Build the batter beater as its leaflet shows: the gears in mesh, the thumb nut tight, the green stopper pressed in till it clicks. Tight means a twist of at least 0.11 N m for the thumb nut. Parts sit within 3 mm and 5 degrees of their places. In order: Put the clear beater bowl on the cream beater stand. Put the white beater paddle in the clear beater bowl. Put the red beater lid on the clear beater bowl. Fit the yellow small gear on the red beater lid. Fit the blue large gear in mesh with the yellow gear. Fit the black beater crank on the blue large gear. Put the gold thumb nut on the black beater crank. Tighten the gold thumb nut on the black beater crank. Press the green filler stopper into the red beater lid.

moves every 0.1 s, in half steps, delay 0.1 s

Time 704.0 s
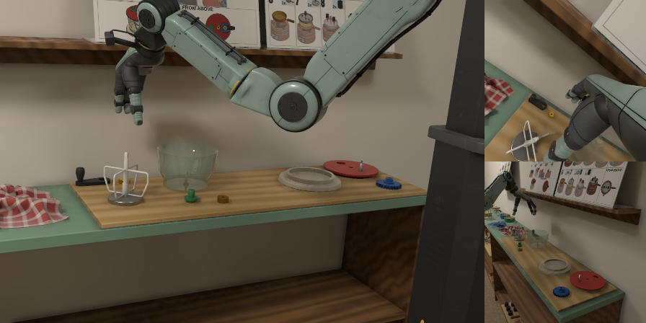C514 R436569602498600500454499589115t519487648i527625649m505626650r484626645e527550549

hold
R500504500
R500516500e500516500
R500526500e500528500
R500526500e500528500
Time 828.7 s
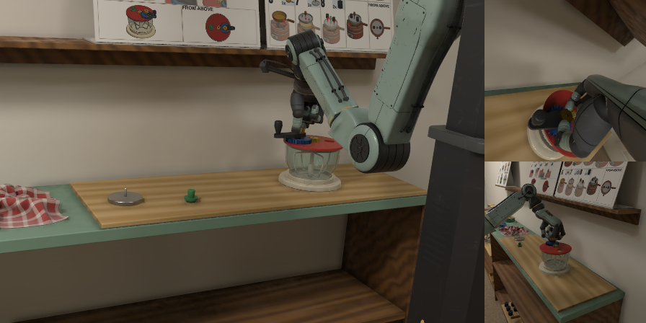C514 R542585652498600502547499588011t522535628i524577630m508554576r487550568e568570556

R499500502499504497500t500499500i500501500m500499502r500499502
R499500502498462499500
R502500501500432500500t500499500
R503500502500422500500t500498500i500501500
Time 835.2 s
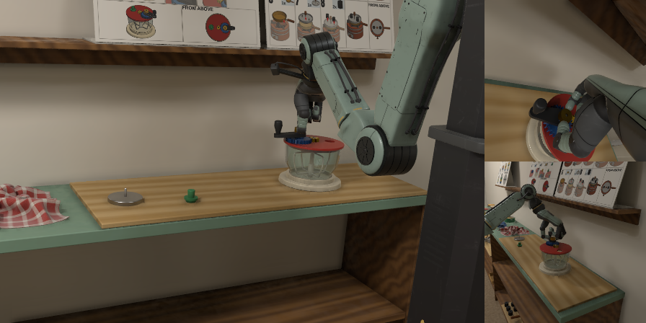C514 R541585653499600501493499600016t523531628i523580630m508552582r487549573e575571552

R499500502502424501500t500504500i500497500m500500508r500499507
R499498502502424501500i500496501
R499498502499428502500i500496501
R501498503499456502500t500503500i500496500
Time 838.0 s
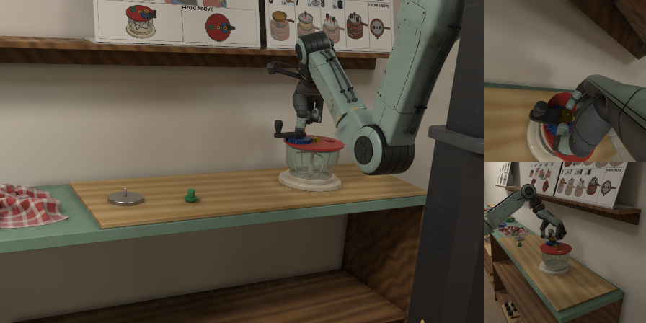C514 R541585652499600501501499600019t522530629i523583631m508552589r487548579e574571552

R499500502502426501500
R499500502502426501500
R501500503501424503500t500501500i500498500
R501500503499422502500t500504500i501495500
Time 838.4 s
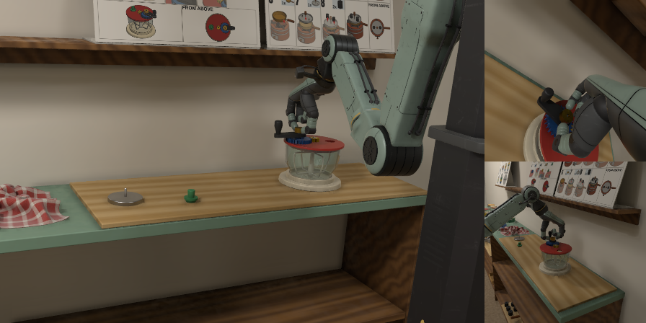C514 R540585652498600500447499585018t522530629i523582631m508552589r487548579e577571555

R501500503499420502500t500505500i501495500
R501500503501430503500i501495500
R501500503501462503500i500499500
R500500500500500500500t500499500i500499499
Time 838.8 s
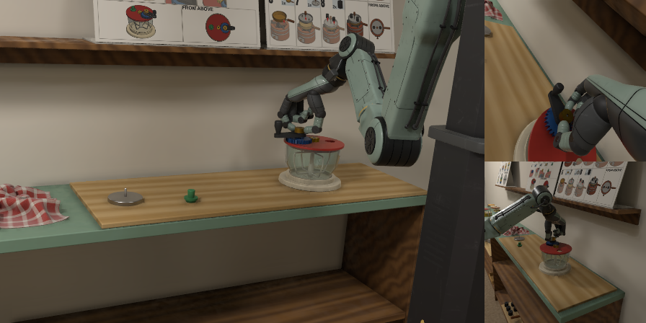C514 R540585652498600500415498552012t522534629i524578631m508552589r487548579e579569563

R502500497498540499500t500500499i500497498m500500499r500500499
R501500496499566502500t501503498i501494497m500500496r500500497
R501498498500576500500t501505498i501492497r500500496
R503498499501578498500m500500496r500500496
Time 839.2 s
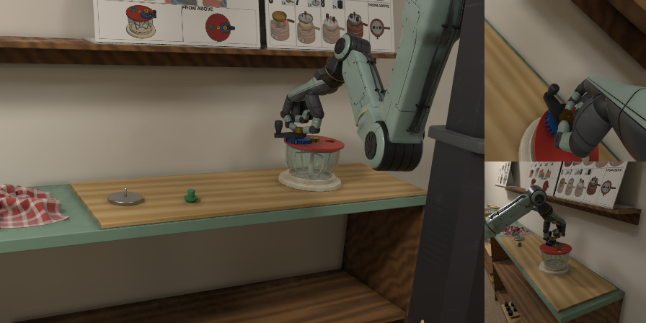C514 R540585652498600499442499582011t523534628i524576630m508552586r487548577e578571556

R503498499501576498500t500506498i501492498m500500496r500500497
R501498498502576501500m500500496r500500497
R501500498500574500500m500500496r500500497
R501500498501574498500m500500496r500501497
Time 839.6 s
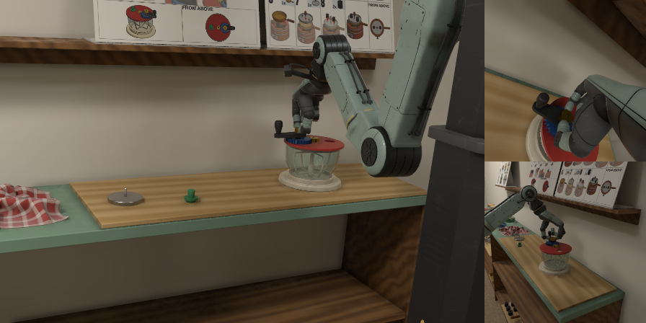C514 R541585653497600501496499600010t523535628i523576631m508552581r487548572e574572552

R499500497501578498500m500500496r500501497
R499500497498580499500
R498500499498564499500t500503499i501496498m500500499
R500500500498532499500t500501500i500499500m500500502r500500501
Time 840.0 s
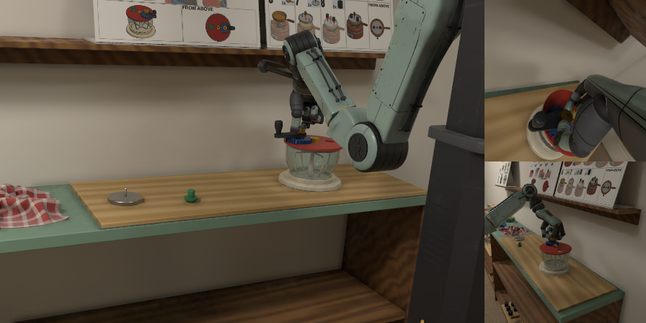C514 R542585652499600502550498587010t523535629i523576631m508552577r487549570e568569557

R502500501498510499500t500499500i500501500
hold
Rt500499500i500501500
Rt500498500i500501500
Rt500495500i499505500
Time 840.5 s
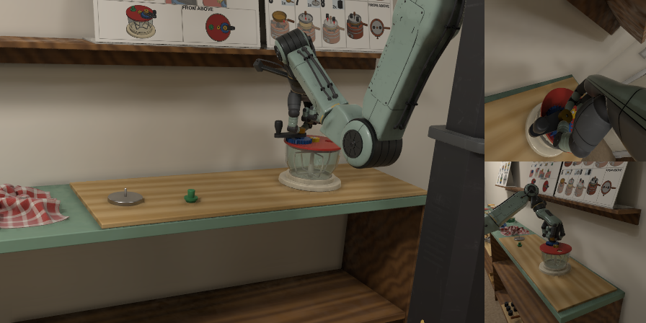C514 R542585652499600502554499584013t523533629i523578631m508552579r487549571e567569558

Rt500494500i499507499m500500505r500499504
Rt500497499i499505499m500500507r500499507
Rt500501500i500501500m500500507r500499507
R498500499500484500500m500500505
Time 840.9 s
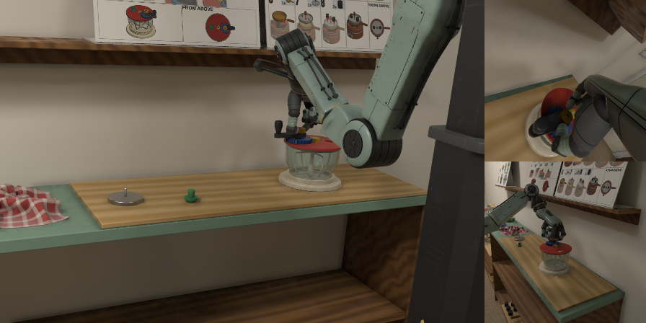C514 R542585652499600502554499584021t523528629i523584630m508552585r487548576e567569558

R499500497500452500500i500499500r500500502
R503498499502430501500m500500502
R503498499502424501500
R502498501502424501500r500500501
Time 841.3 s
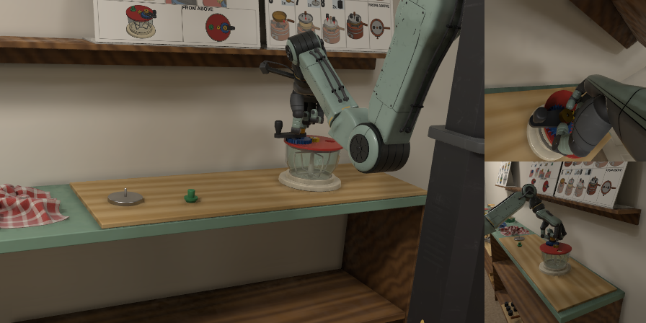C514 R541585652499600501518499598019t523529629i523583630m508552589r487548579e573571552

R499500502502424501500
R499500502501426503500
R501500503499426502500
R502500501500424500500
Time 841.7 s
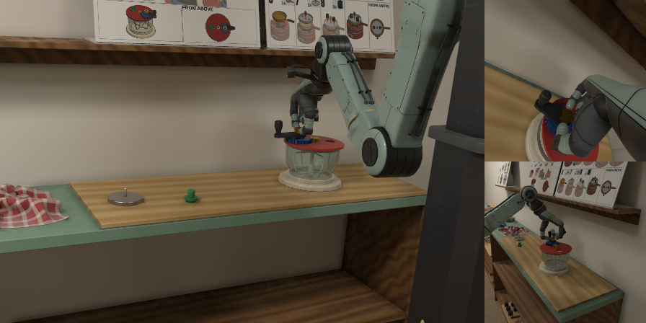C514 R540585652498600501462499593019t523530629i523583630m508552589r487548580e577571554

R500500500502422501500
R500498500499422502500t499503500i500497500
R499498502499418502500t500505500i501495500
R499498502499422502500i501495500
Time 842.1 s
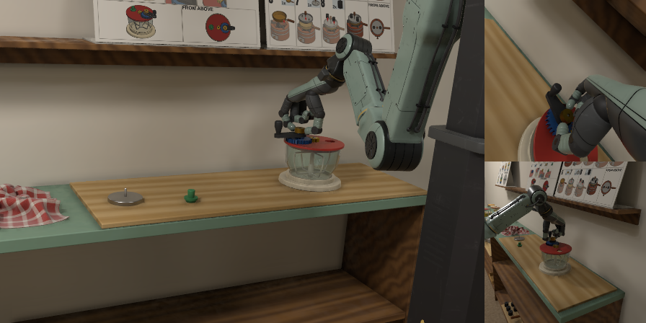C514 R540585651499600500417499556016t522531629i523581630m508552589r487548580e579568564

R499498502499454502500i500495500
Rt500502500i500501500
R501500498t500499499i500498499
Rt500503497i501494497m500500497r500501497
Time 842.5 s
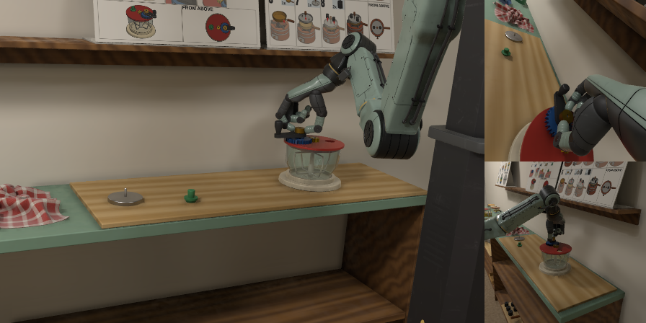C514 R540585651498600499405498530012t523534629i523579631m508552589r487548580e579566569

Rt501507496i502489495m500500496r500500496
Rt501508497m500500496
Rt501509497i502489496m500500496r500500497
Rm500500496r500500497
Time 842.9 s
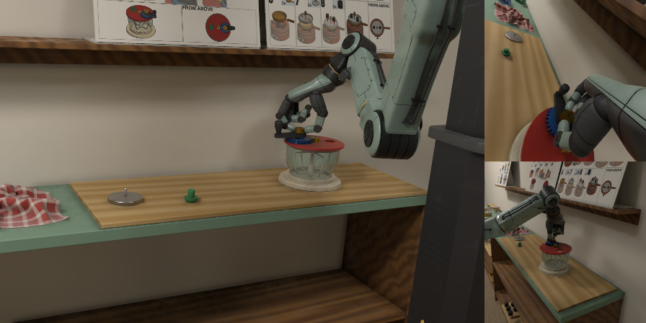C514 R540585651498600499405498530010t523535628i524577630m508552585r487548576e579566569

Rm500500496r500500497
R500502500m500500496r500500497
R500504500500502500500m500500496r500501497
R503506499500514500500r500501497
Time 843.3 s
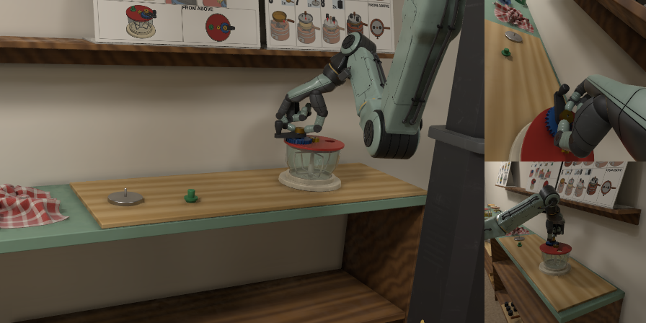C514 R540585651498600499405498530010t523535628i524576630m508552579r487548572e579566569

R503506499500530500500m500501498r500501497
R503506499500538500500
R503504499500538500500m500502498r499501498
R503506499500536500500
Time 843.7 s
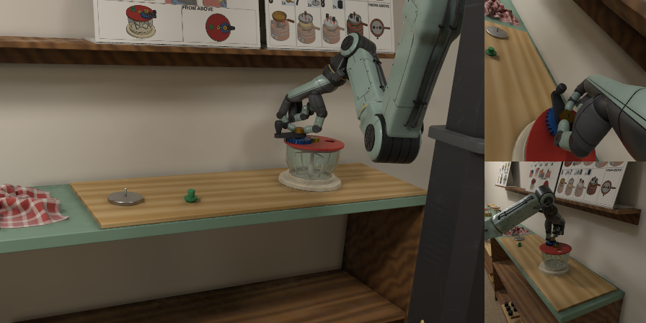C514 R540585651498600500414498550010t523536628i524577630m508553577r487550568e579569563

R503506499500536500500r500502499
R503506499500538500500
R503506499500538500500
R503504499500538500500
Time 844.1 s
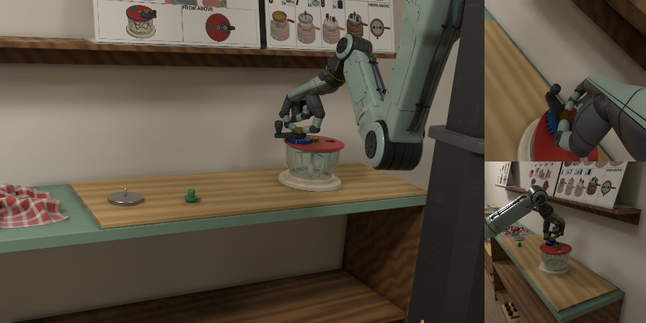C514 R540585652498600500431498572011t523536628i524577630m508555575r487552567e578570557

R503506499500538500500
R503506499500538500500
R503506499500538500500
R503506499500538500500
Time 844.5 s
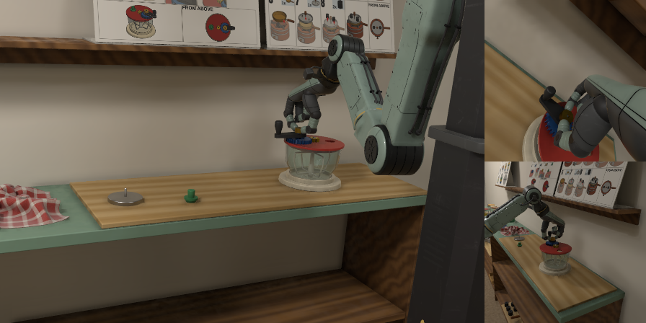C514 R540585652498600501454498589011t523536628i524577630m508555575r487552567e577571553

R503506499500538500500
R503506499500538500500
R503506499500538500500
R501504498498538499500
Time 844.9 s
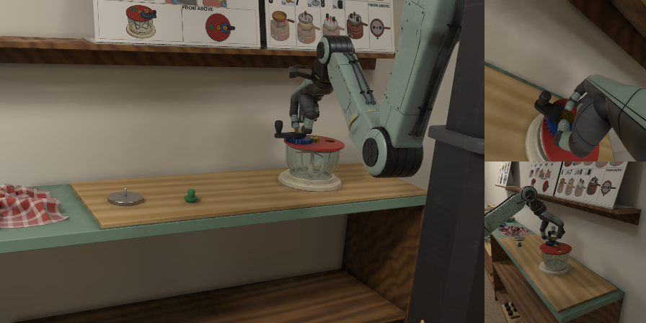C514 R540585652498600501477498597011t523536628i524577630m508555575r487552567e576572551

R501506498498534499500
R503506499500520500500
hold
hold
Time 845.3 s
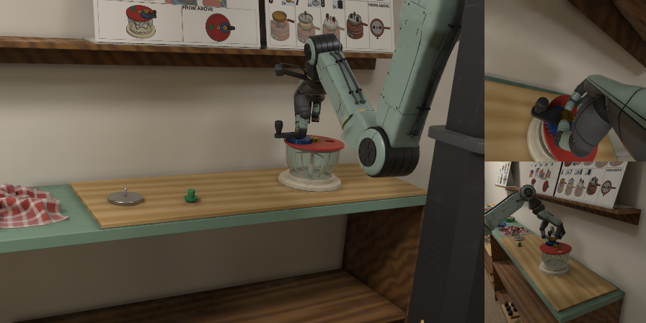C514 R541585652498600502500498600011t523536628i524577630m508555575r487552567e574572551

R503506499500504500500
R503506499500516500500
R501506498498528499500
R501506498498532499500
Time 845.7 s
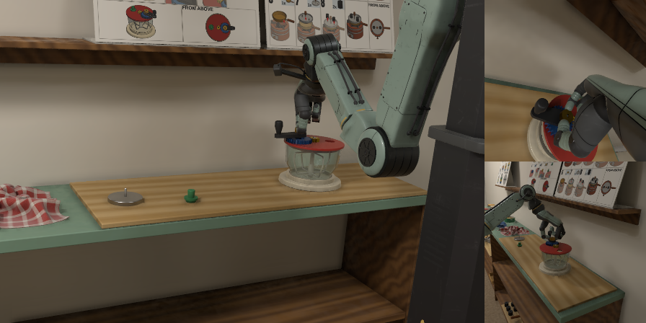C514 R541585652498600502505498600011t523536628i524577630m508555575r487552567e574572552

R501506498500534500500
R501506498500534500500
R501506498498530499500
R503506499498518499500
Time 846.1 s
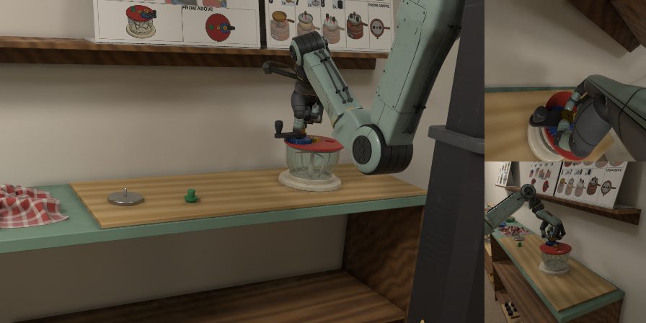C514 R541585652498600502532499595011t523536628i524577630m508555575r487552567e570570554

hold
R501506498500502500500
hold
hold
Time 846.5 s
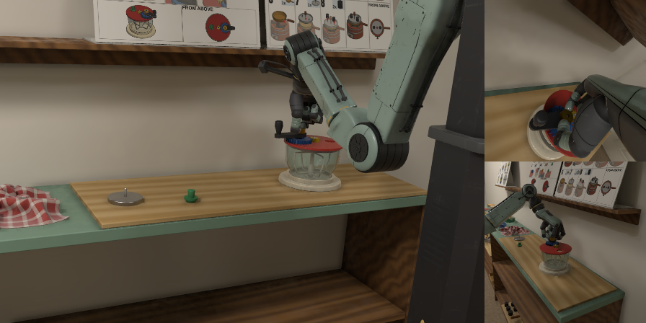C514 R541585652498600502537499593011t523535628i524577630m508555575r487552567e570570555

R501506498500502500500
R501506498500514500500
R501506498498524499500
R501506498498530499500
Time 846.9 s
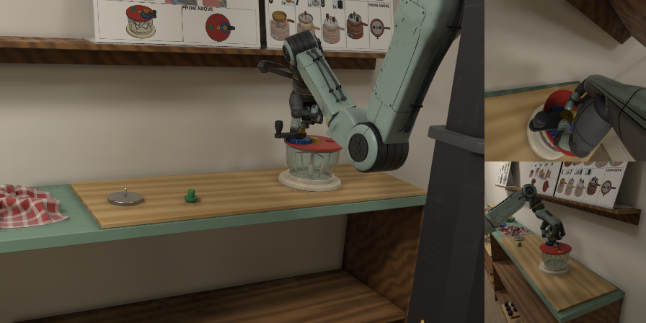C514 R541585652499600502544499590011t523536628i524577630m508555575r487552567e568570556

R501506498500528500500
R501504498500516500500
hold
hold
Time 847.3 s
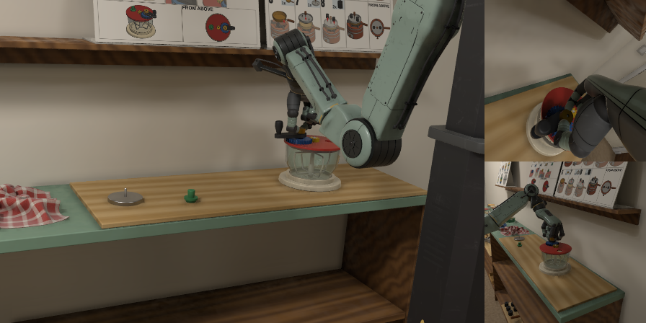C514 R542585652499600502557499582011t523535628i524577630m508555575r487552567e566569558

R502502501t500506498i501492497
Rt500502499i500497499
R503502499t500499500i500501500
hold
Rt500499500i500501500
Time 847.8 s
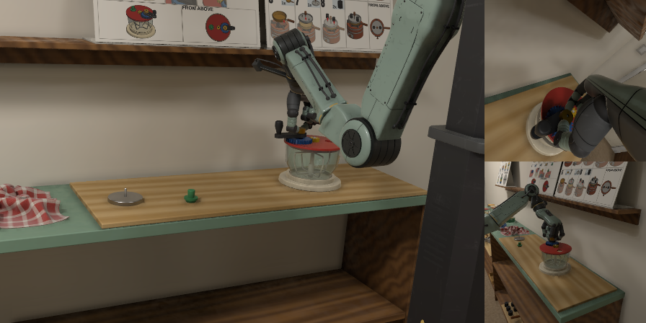C514 R542585652499600502557499582013t523534628i524578630m508555575r487552567e566569558

Rt500499500i500501500
R500500500t500496500i500503500
Rt500495500i500505500
Rm500500501r500500501
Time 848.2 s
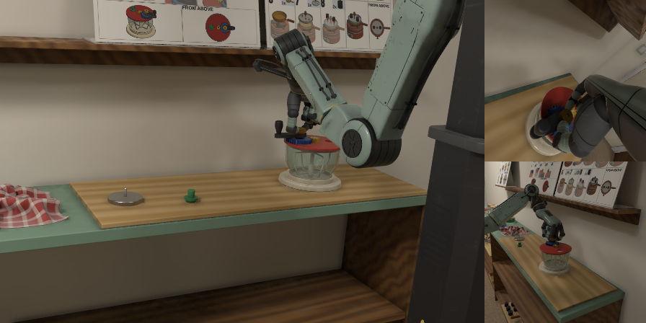C514 R542585652499600502557499582017t523531628i524580630m508555575r487552567e566569558

R500498500500494500500t499499500i499502500m500499506r500498505
R500498500500466500500m500499507r500499506
R502500501500434500500m500500507r500499506
R502500501500420500500m500500507r500499506
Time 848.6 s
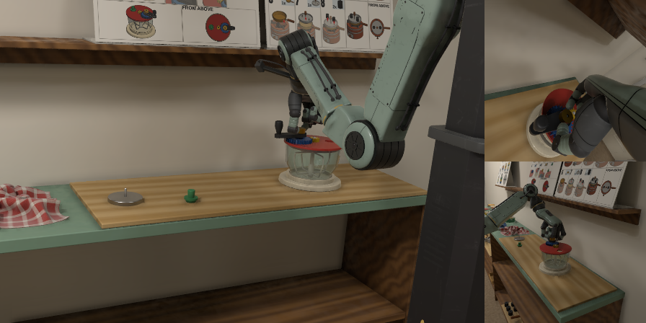C514 R541585652499600502541499591020t522529628i523583630m508553582r487550573e568569557

R501500503502422501500m500499506r500498505
R499500502502426501500t500500501r500499504
R499500502502426501500m500499502
R499500502499424502500
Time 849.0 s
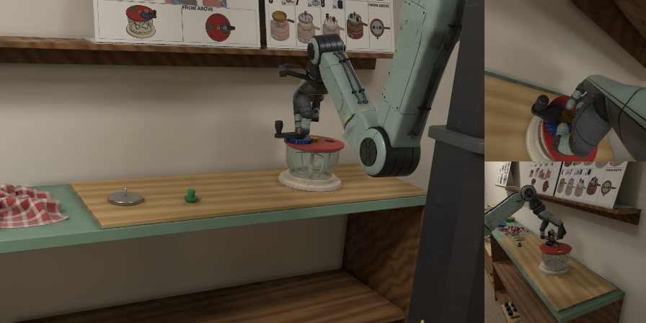C514 R541585652499600501484499599019t522529629i523583630m508552589r487549579e575572552

R500500500499424502500
R500500500501424503500
R499500502501424503500t500501500
R499498502499420502500t500504499i500496500
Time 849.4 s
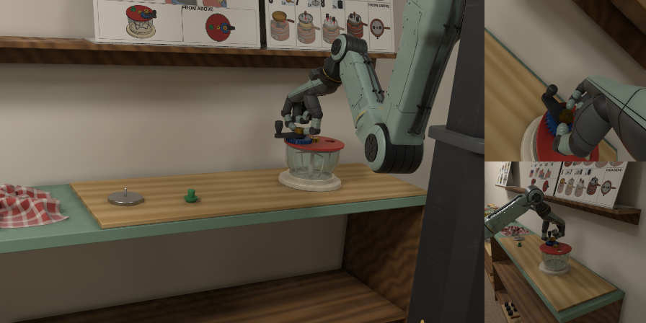C514 R540585652498600500428499569019t522529629i523583630m508552589r487549579e579570558

R500498500500416500500t500505499i501495500
R500498500499428502500t500504500i501495500
R500498500497460501500i501495500
Rt500500501i499500500
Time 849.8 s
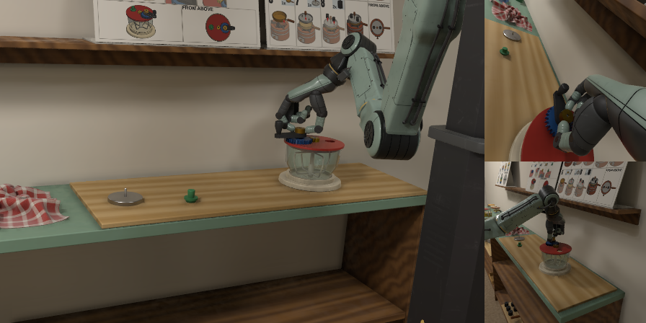C514 R540585651498600499404499527012t522534629i524578631m508552589r487549579e579566570

R498498499500502500500t500500499i500497499m500500499
Rt500505497i501493497m500500497r500500497
R500500500t501509496i502490495m500500496
Rm500500496r500500496
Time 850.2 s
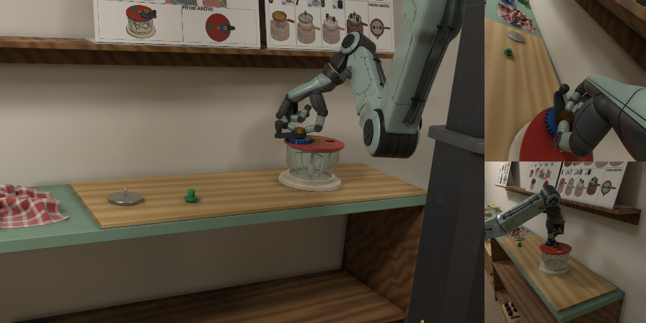C514 R540585651499600499404499528010t522535628i524576630m508552586r487549577e579566570

Rt501510497i502489496m500500496r500500497
Rt500507498i501491497m500500496r500500497
Rt500504499i500495499m500500496r500500497
Ri501495498m500500496r500501497
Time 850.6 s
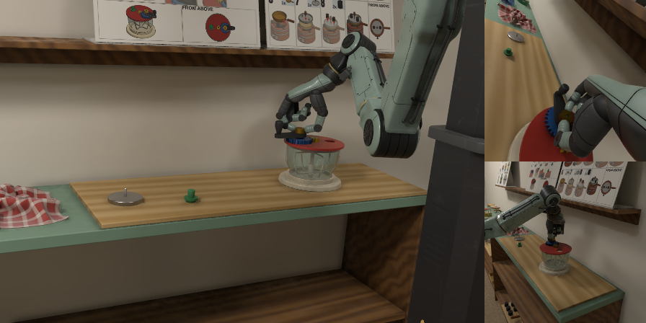C514 R540585651498600499404499528010t522535628i523576631m508552582r487549573e579566570

R500502500500498500500m500500496r500501497
R500504500r500501497
R500506500498498499500m500501498r500501497
Ri501494498
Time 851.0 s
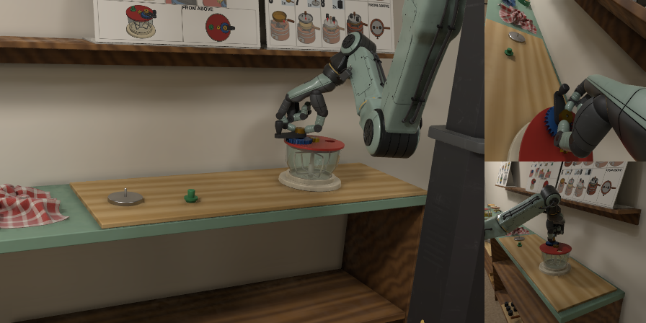C514 R540585651498600499404499527010t522535628i524576630m508553577r487550569e579566570

Rt500506498i501492497m500502499r500501499
Rt500507497i501491497m500501499
R503504499500512500500t501508497i502490496
R503506499500526500500t501509497i502489496
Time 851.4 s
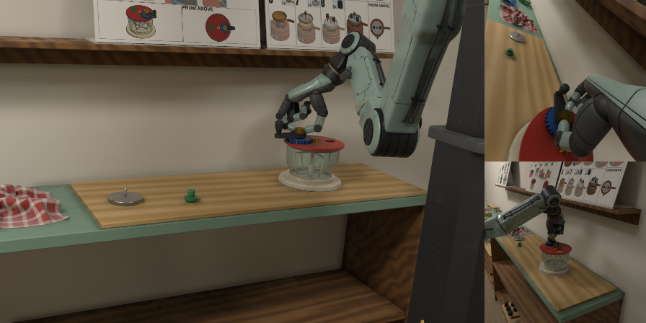C514 R540585651498600499405499530011t522535628i524576630m508554576r487551568e579566569

R501506498500532500500t501510496i502489495
R501504498500534500500
R501504498500524500500
R500506500
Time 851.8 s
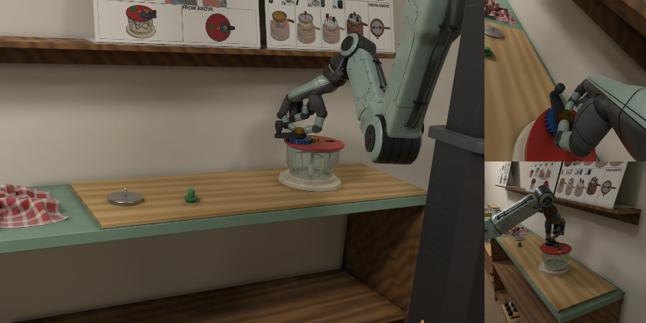C514 R540585652498600500413498550011t523535628i524576630m508554576r487551568e579568564

hold
hold
R501506498498506499500
R501506498498518499500
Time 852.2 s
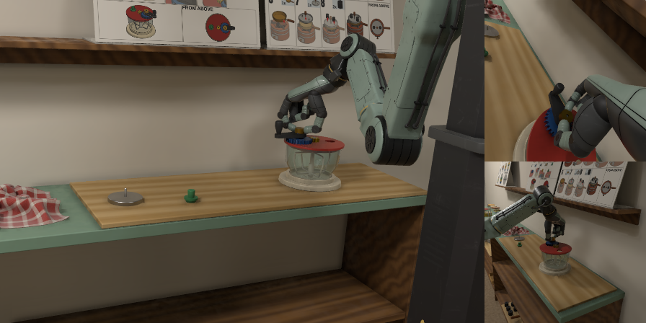C514 R540585652497600500414498552011t523535628i524576630m508554576r487551568e579569563

R501506498498530499500
R501506498498534499500
R501506498498534499500
R501504498501534498500
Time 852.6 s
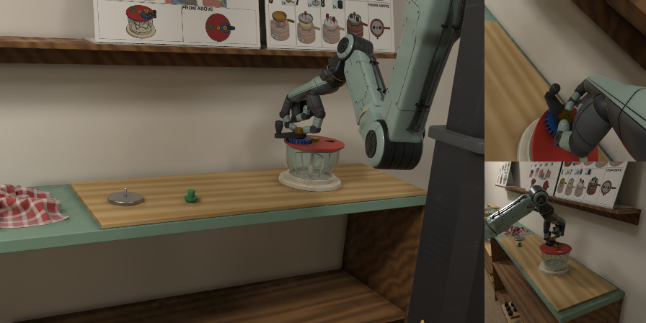C514 R540585652497600500429498570011t523535628i524576630m508554576r487551568e579570559

R501506498501528498500
R501506498498516499500
hold
hold
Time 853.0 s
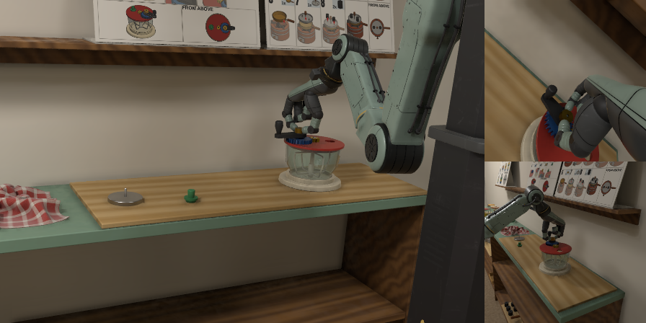C514 R540585652497600500439498579011t522536628i524577630m508554576r487551568e578571556

hold
R500506500500506500500
R500506500500514500500
R500504500498518499500
R500504500499520497500
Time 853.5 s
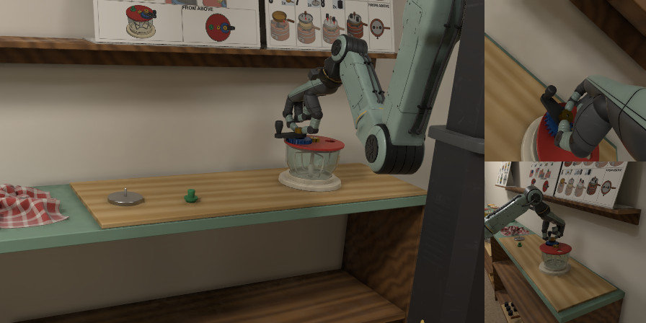C514 R540585652497600501444498583011t522536628i524577630m508554576r487551568e578571555

R500506500499514497500
hold
hold
R503506499498504499500
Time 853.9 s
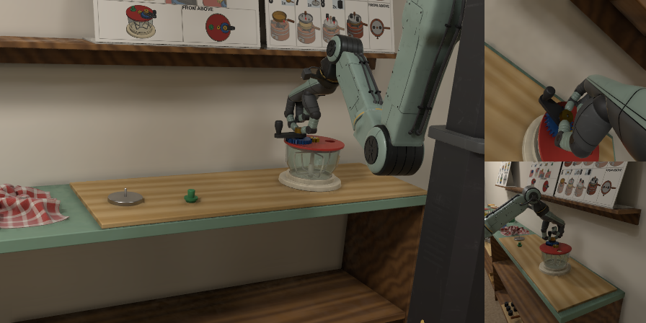C514 R540585652498600501450498587011t521536628i524577630m508554576r487551568e578571554

R501506498498510499500
R501506498498516499500
R501506498500520500500
R501506498500518500500
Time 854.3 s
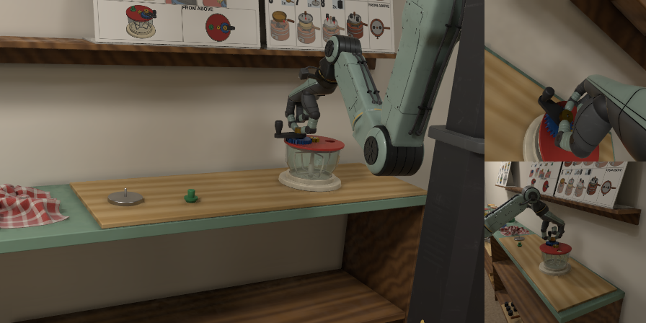C514 R540585652498600501457498590011t521536628i524577630m508554576r487551568e577572552

hold
hold
hold
R500500500500500500500
hold
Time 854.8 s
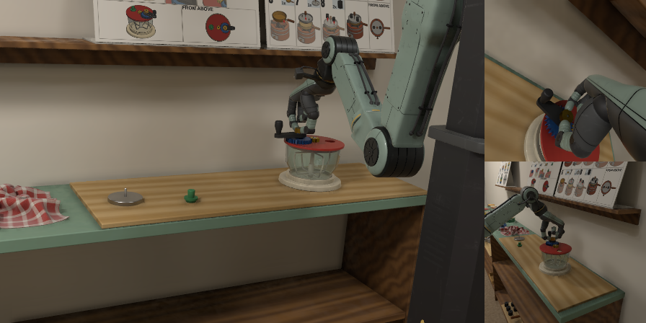C514 R540585652497600502462497592011t521536628i524577630m508554576r487551568e577572552

Rt504509497
hold
Rt502506498i501492497
Rt500502499i500497499
Rt499500500i500501500
Rt500499500
Rt500498500i500501500
hold
Rt500496500i499503500
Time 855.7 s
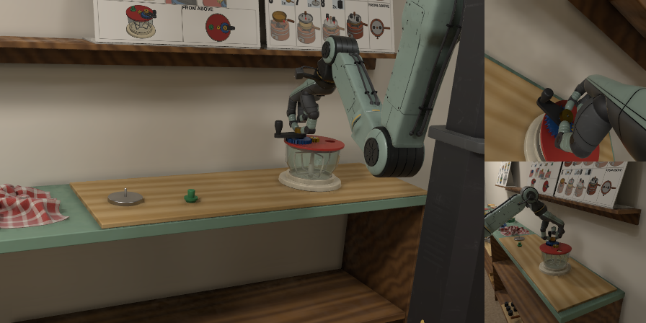C514 R540585652498600502462498593014t520534628i524579631m508554576r487551568e577572552

Rt501493500i499506499m500499505r500499504
Rt501495501i499505500m500498508r500499506
Rt502499500m500498509r500499506
Rt501501500m500500507r500499506
